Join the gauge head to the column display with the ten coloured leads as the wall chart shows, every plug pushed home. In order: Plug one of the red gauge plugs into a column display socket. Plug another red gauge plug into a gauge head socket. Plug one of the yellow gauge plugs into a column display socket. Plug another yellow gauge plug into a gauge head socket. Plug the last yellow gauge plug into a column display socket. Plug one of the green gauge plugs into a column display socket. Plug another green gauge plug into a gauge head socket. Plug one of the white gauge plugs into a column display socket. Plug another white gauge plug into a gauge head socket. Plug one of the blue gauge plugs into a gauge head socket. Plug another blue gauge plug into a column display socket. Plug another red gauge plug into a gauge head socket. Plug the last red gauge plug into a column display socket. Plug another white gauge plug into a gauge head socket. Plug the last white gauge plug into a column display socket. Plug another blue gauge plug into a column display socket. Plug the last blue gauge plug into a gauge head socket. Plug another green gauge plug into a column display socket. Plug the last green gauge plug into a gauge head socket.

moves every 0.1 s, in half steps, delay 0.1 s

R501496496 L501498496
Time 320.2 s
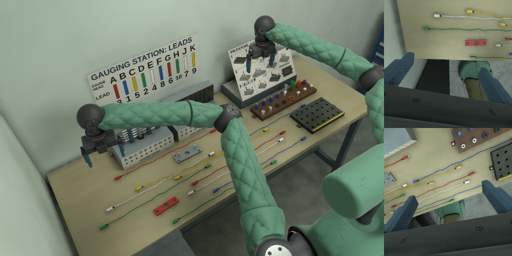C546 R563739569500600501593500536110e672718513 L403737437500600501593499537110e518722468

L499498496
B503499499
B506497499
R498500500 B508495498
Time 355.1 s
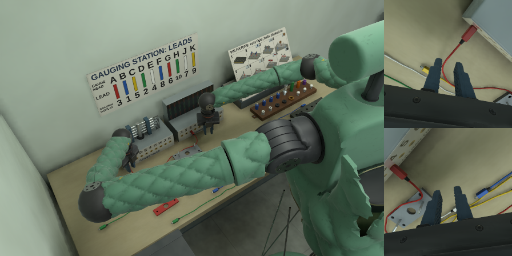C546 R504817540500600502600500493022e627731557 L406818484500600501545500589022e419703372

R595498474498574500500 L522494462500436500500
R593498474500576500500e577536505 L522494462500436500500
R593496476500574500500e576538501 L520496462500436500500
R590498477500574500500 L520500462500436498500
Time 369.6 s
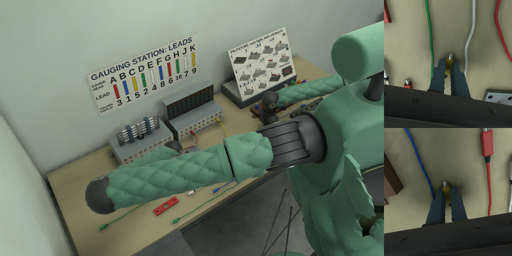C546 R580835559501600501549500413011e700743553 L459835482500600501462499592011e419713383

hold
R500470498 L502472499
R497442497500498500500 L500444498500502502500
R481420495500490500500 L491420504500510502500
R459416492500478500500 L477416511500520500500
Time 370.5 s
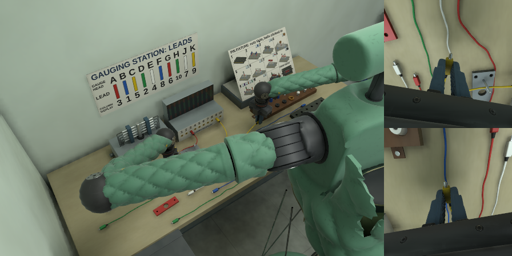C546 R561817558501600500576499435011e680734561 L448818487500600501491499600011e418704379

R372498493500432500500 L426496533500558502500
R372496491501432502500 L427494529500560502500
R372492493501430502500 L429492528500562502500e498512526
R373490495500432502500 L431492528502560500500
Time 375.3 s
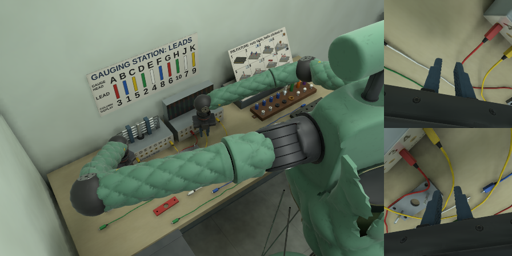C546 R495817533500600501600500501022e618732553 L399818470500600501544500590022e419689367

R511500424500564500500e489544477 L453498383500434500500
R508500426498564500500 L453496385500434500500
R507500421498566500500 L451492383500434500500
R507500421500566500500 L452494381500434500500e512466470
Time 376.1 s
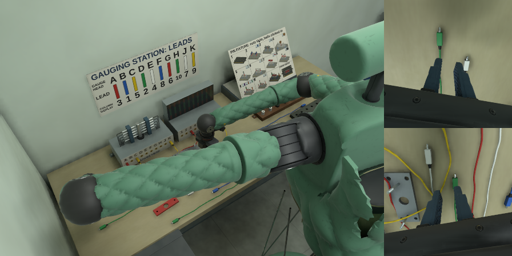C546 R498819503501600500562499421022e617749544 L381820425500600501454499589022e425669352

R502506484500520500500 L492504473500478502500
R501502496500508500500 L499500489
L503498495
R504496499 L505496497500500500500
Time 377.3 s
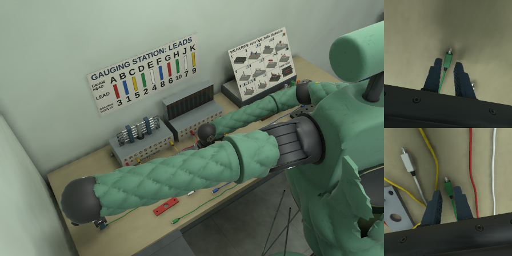C546 R498831501502600500553499415022e617756540 L379833421500600500445500583022e422676356

R503516497 L503514497
R502508499 L503504497
L504500499
R500500498
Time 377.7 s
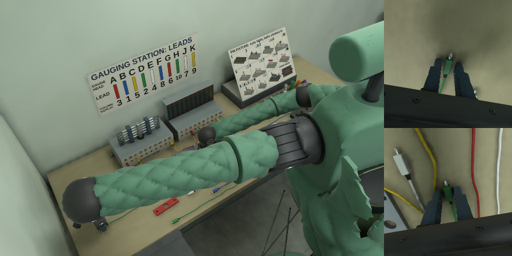C546 R498834501501600500553499415022e617757539 L379835421499600500445500583022e422677357

hold
R502498499500500500478 L502498499500500500478
hold
L502496499
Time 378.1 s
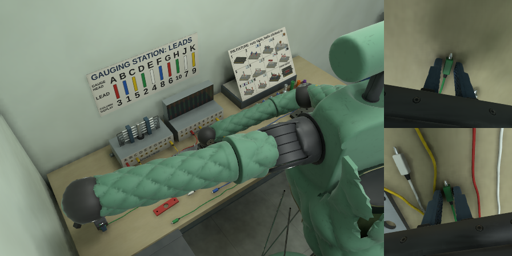C546 R498834501501600500553499415011e617757539 L379836421500600500445500583011e422678357

hold
hold
hold
R502476499 L502476499
R502450500 L503452503500502500500
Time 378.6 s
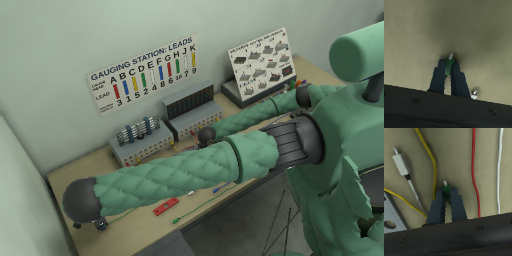C546 R498833501501600500553499415011e617757539 L379835421500600500445500583011e422677357

R498410510501492502500 L510412517500510500500
R493382521500480500500 L520382536500520500500
R483374533500466500500 L533372564500534500500
R475392543500454500500 L544388587500548500500e504494491
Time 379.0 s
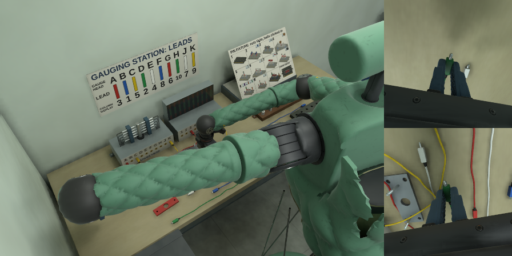C546 R496811505501600501565500424011e615744546 L382813428499600500457499591011e426665351

R471428550500446500500 L550422603500556500500e494524507
R470462554500442500500 L551454608500558500500
R471488557500442500500 L557482611500558500500
R471496557500442500500 L556492613500558500500
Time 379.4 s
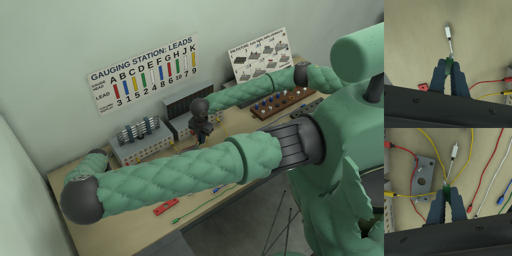C546 R489802517501600501590500456011e611733549 L393802451499600500498500600011e424671353

R474498555500442500500 L559496612500558500500
R474498555500442500500e468484488 L559496612500558500500
R474496555501442502500 L558498614500560500500
R472496553501442502500 L554502613502560500500
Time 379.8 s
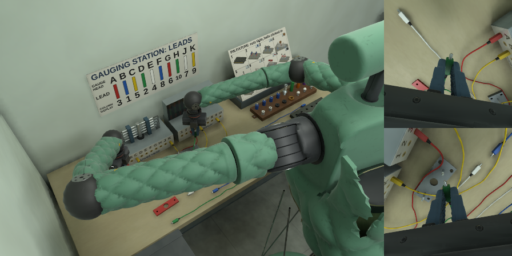C546 R482802529500600500600500497011e607728549 L404802475500600500541500591011e419685365

R472500553502442500500 L554506613502558500500
R475510551500444500500 L553514608500558500500
R476532546500446500500 L550540597500556500500
R482556539502452500500 L537564575500546500500e499582586
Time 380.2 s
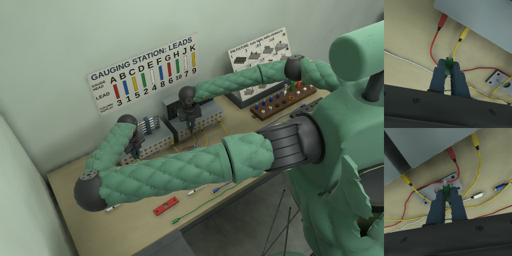C546 R476806541500600500593500538011e601725547 L414807499500600500575499566011e417702381

R489574520501466502500 L525578549502532500500
R498578508501482502500 L514576528501518502500
R504558501 L508556508
R504530499 L506528501
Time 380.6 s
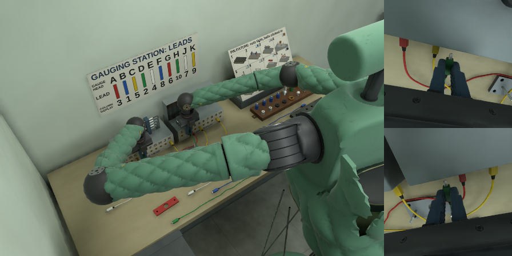C546 R474821544499600501585500553011e598731543 L417823507500600500585500553011e418713391

R504510499500500500500 L500506498
hold
hold
hold
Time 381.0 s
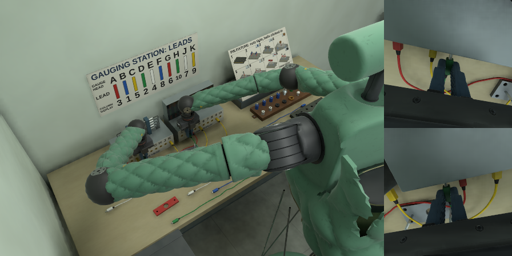C546 R474823544500600501585500553011e598732542 L417824507500600501584500553011e418713392

hold
hold
R500500498 L502500499
R500504498 L500504498
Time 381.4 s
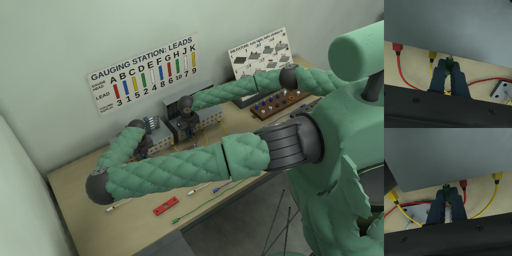C546 R474823544500600501585500553011e597732542 L417825507500600501584500554011e418713392

R502508499 L500508500
R504506501 L500506502
R503506503 L500504502
R501504502 L499500504
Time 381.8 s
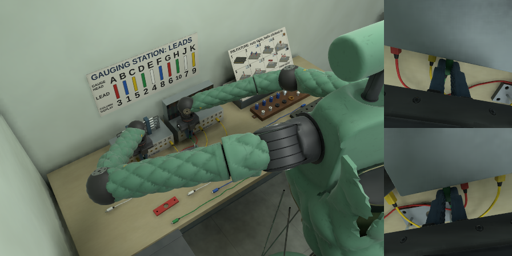C546 R474826545500600501585500553011e597734541 L416827507500600501584500554011e418715393

R499500504 L499498506
R499496506 L496496509
R498494510 L496496509
R498494510 L498496510
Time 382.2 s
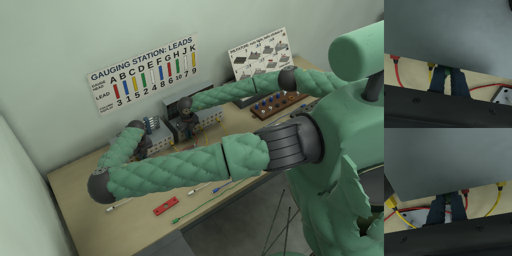C546 R473826546500600501585500553011e596734540 L416827509500600500585500553011e418716394

R497494512 L495494511
R495494511 L495494513502500500500
R495496513 L495494513
R492496515 L492494515
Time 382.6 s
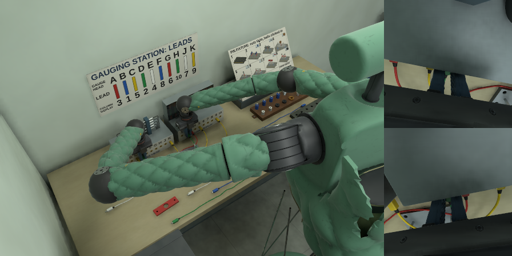C546 R472826547500600500585500553011e594734539 L415827510501600500584499554011e419717396

hold
R496496509
hold
hold
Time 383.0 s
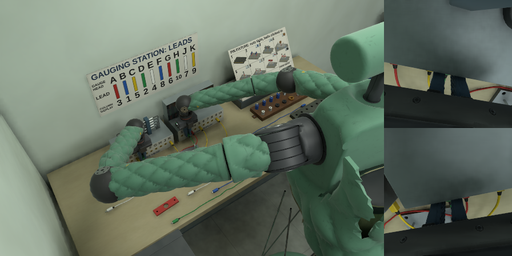C546 R472826548501600500585500553011e593734538 L415827510501600500584499553011e419718396

R499496504 L499494506
R504496499503500503515 L500494502502500500514
R504496499503500503507 L501494502502500500507
R504496499
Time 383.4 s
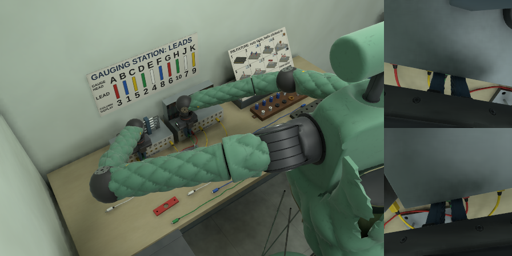C546 R472826548500600501585500553025e594733539 L414827511501600500585499553015e419717396

hold
L503494497
R503494495
R503492495500500500500 L503492497
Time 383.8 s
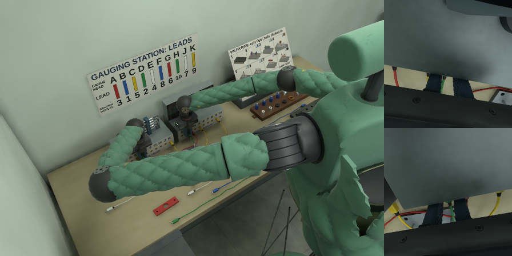C546 R472826548500600501585500553018e595733540 L414827511501600500585499553018e418717396

R506482491 L506480491
R512468484 L512464484
R521456474 L516452471
R527456468500504500504 L511452455500496502504
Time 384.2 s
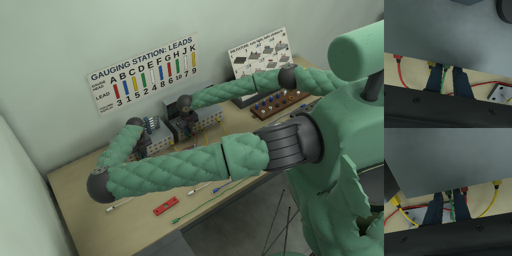C546 R474821545500600501585500553018e598731543 L416821508501600501585499553018e418713392

R530470464500518500500e512506503 L494470441500484500500
R533484467500534500500 L472488429500468500500
R539496467498554500500 L454498412500448500500
R547500462498570500500 L445498400500432500500
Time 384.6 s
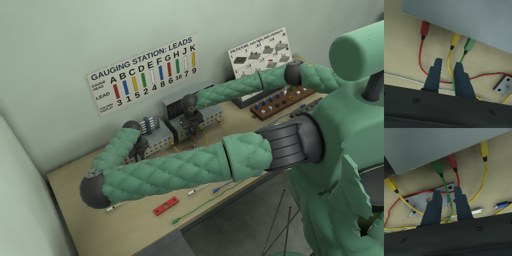C546 R481817538500600501595500531022e605731547 L411818493500600501570500571022e417703380

R549500461500576500500 L444494395500426500500
R551496461500580500500 L444492393500424500500
R550496463500580500500e530538497 L444496393500424500500
R548498465500580500500 L442498395500424500500
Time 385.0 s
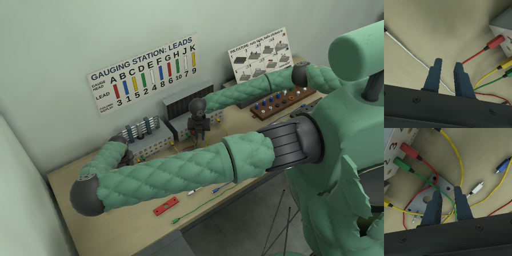C546 R491817530500600501597500475022e615737549 L399818471500600500523500597022e419689368

R549502463498580500500 L438500394500422500500
R546506464498580500500 L440502394500424500500
R543514468500574500500 L449506409500430500500
R538516472500566500500 L461510424500438500500
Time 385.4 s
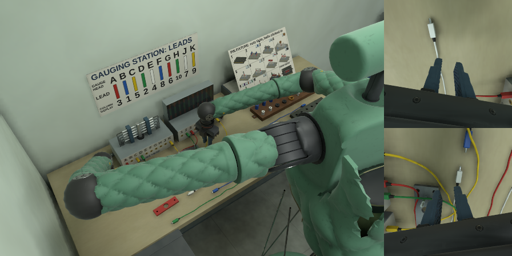C546 R500819523501600501567500426022e623745549 L386819450500600500468500595022e421679360

R523512483500544500500 L479510453500458500500
R513508491500524500500 L490506475500478502500
R505502497500510500500 L499504489500492502500
hold
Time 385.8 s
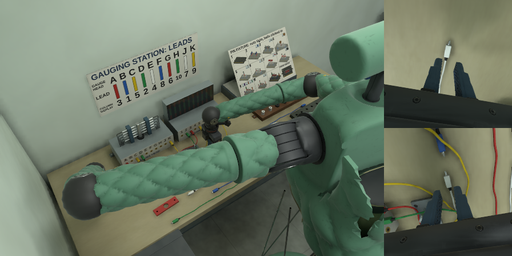C546 R503821520501600500549500413022e626750547 L383821443499600500449499586022e421677359

L504496499500500500500
hold
R504500499 L502498499
R502512499500494500500 L501512496500496500500
R502528499500490500500 L501528496500494500500
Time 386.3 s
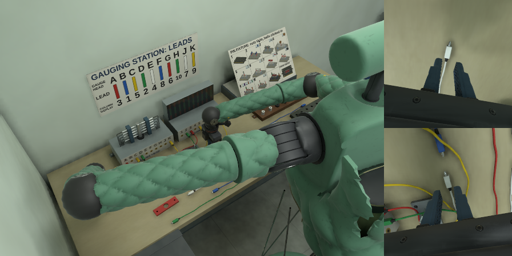C546 R504822520501600500550500413022e626750547 L383822443499600500449499586022e421677360

R500542498500490500500e484522482 L501542496500494500500
R502548500500494500500e484526480 L500546494
R502544499500496500500e484522482 L501540496
R502530499e485516484 L500528498
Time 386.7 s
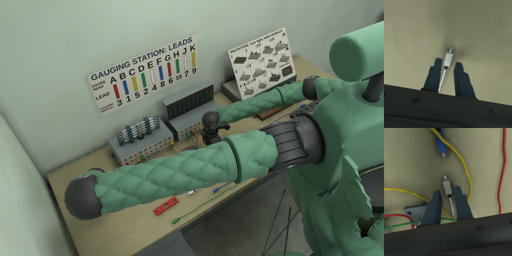C546 R503831520501600500555499416022e626754545 L383831442500600500446500584022e420684363

R503516497 L502516499
R505508497 L505508497
hold
R502498499
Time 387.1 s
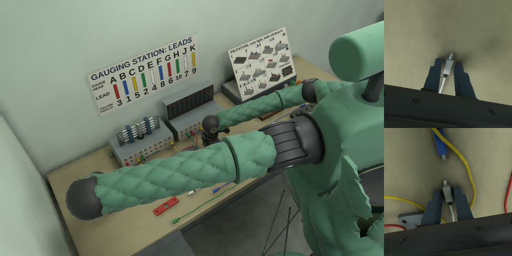C546 R503835520501600500555499417022e626755544 L383835442500600500446500584022e420685364

R500496500500500500478 L502496499500500500478
hold
hold
hold
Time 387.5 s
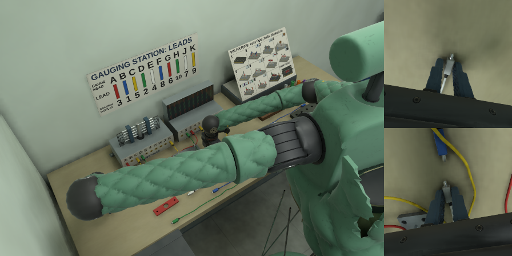C546 R503835520501600500555499417011e625755544 L383835442500600500446500584011e420686364

hold
hold
R504480499 L500478500
R504456501502498500500 L501454504
R500416506502490500500 L510414517500510500500
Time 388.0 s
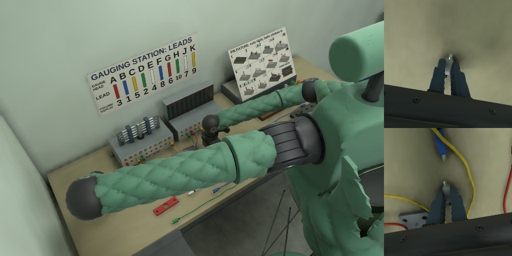C546 R503831520501600501556500417011e626753545 L382831443500600500446500584011e420683362

R497384512500478500500 L525382533500522500500
R492362525500462500500 L539360559500540500500e507472481
R488370532498446500500 L552366581500556500500e504492491
R482400539498438500500 L560400599500564500500e492528515
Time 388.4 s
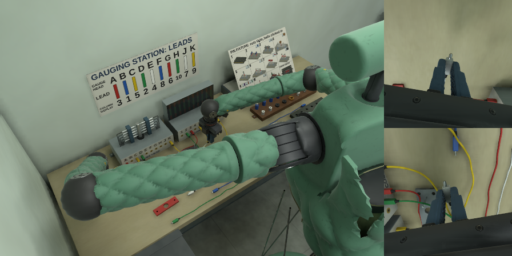C546 R501806525500600501575500434011e625738553 L389805454499600501470499595011e422674357

R477436544500434500500e465444510 L566440607500568500500
R471464548500434500500e465458501 L568466622500574500500
R476492548500436500500 L569490612498570500500
R475494549502434500500 L571494604500568500500
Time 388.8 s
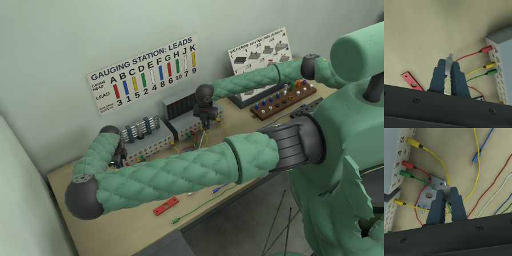C546 R495798535501600501597499477011e620728555 L402797477500600500519500598011e419685365

R478498548502432500500 L575498603502570500500
R480508547500434500500 L573510603502568500500
R480524547500436502500 L567530601500566500500
R480556540500440502500 L556560590500562500500
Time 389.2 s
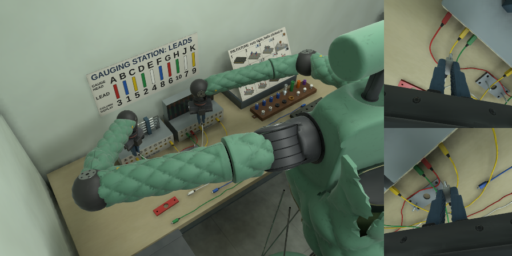C546 R490800546500600501597500525011e615723555 L416801499500600501564499577011e417700380

R479586534502444500500 L543588575500556500500
R486596521502462500500 L522596543502538500500
R494588509502480500500 L512586517502520500500
R502560500 L508556502
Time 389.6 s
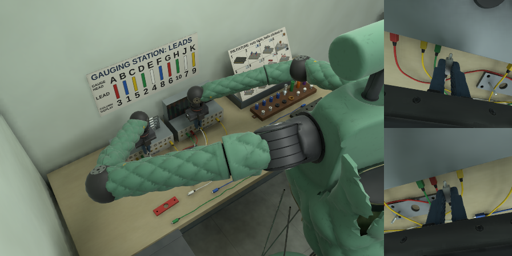C546 R486820552500600501586499552011e610730550 L421820511501600500584499554011e418714393

R505530495501498502500 L507528498501502502500
R507506496 L503506497
hold
hold
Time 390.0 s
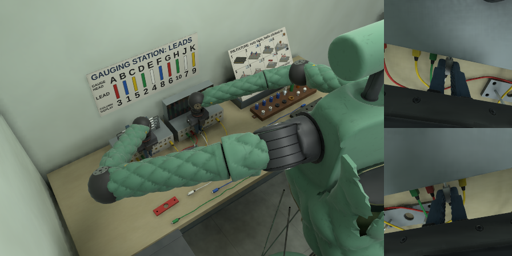C546 R487824551499600501585500553011e610733549 L422824511500600501585500553011e419716394

hold
hold
R500498498
hold
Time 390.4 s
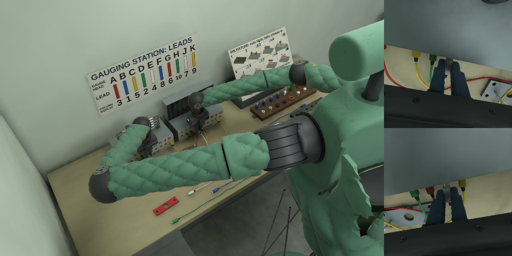C546 R486824552499600501585500553011e610733549 L422824511500600501585499553011e419716395

R504498499 L505498497
R504502499 L504504499
R502506500 L504506501
R498508500 L503506503
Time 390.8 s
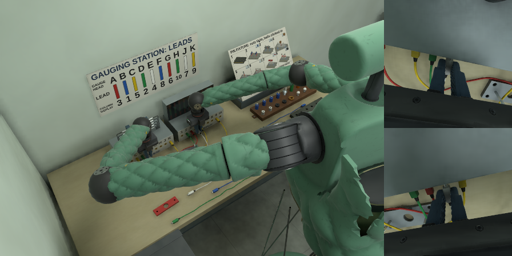C546 R486825552499600501585500553011e609733548 L422826511500600501585500553011e419717395

R498506501 L503504503
R497504503 L501502502
R499500506 L499498504
R499496506 L499494506
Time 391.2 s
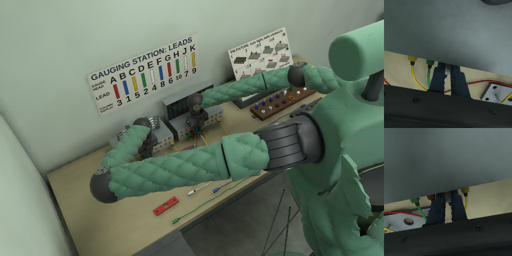C546 R485827553499600501585500553011e608734547 L422827512500600501585499553011e419718396

R498494508500500500500 L496494507
R498494508 L496494507
R496498509 L497494512
R493498511 L495494513
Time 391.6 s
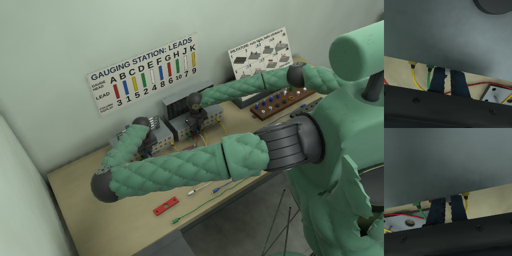C546 R484827554500600501585500553011e607734547 L421827513500600500584500553011e419719397

R493498511 L495494513
R491498512 L494494515
R494498509 L495494513
hold
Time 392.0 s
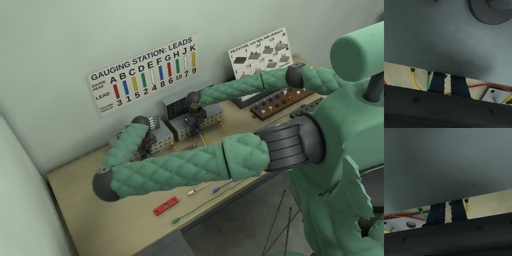C546 R484827555501600500585499553011e605734546 L420827514501600499585500553011e419720399

hold
R497498503 L500496506
R500498500501500502514 L503496503504500501514
R500498500501500502507 L503496503504500501507
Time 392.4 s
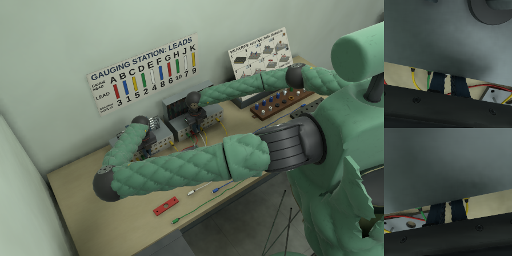C546 R484827555500600500585499553011e605734546 L420827514501600499585500553011e419720399

hold
hold
hold
hold
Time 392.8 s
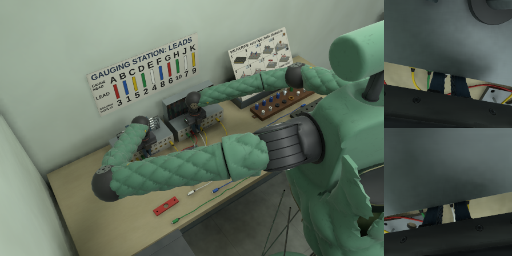C546 R483827555500600501585500553018e605734546 L420827515501600500585499553018e419720398

hold
hold
R503492495 L503492497
R505480489 L506480491
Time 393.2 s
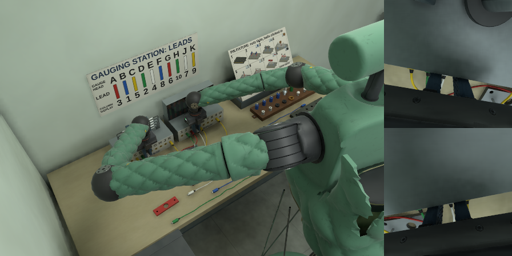C546 R483827555500600501585500553018e606734546 L420827515500600501585499553018e419719398

R510466484e495500497 L512466484
R524456477 L524454477
R541456475500502500504 L535452474500498500504
R561468486500512500500 L555466487500488500500
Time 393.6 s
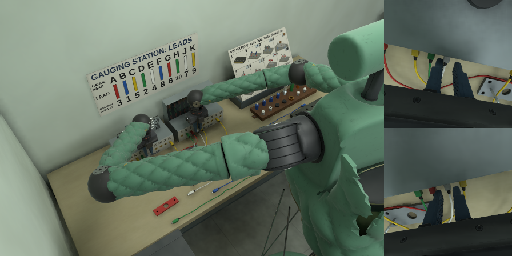C546 R487819551499600501585500552018e612731550 L425819511500600501584499554022e418714393

R580486503500524500500 L574480502498474500500
R599496517498538500500 L595490516498460500500
R612496522498550500500 L607492519500450500500
R619498519498556500500 L618496523500444500500
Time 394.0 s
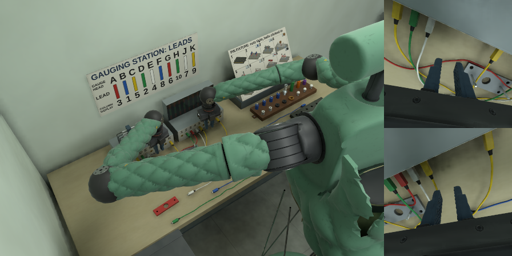C546 R507817554499600501596500529022e631731558 L443816513500600501567500574022e419718396

R618498515500558500500 L624498525500442500500
R618498515500558500500 L625500527500440500500
R617496517498556500500e601520507 L619502526500442500500
R617496519499554498500 L615498525500442500500
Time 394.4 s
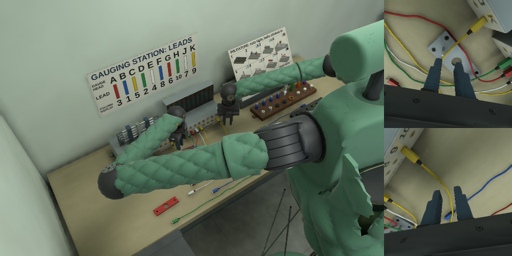C546 R532817558500600501599501487022e656733562 L469817519499600500530500595022e422729406

R617494519500556498500 L616494523500442500500
R619494518500556500500 L616496521500442500500
R624496515500556500500 L619502519500442500500
R619500518498556500500 L621502520502442500500
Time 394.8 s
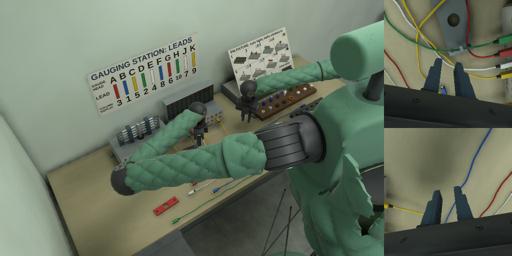C546 R557817562500600501585500448022e681734561 L493817524499600500488500599022e428742418

R613506520500556500500 L621502518502442500500
R601516517500552500500 L607508517500446500500
R583518513500546498500 L585514513500452500500
R554512507499532498500 L554514507500468500500
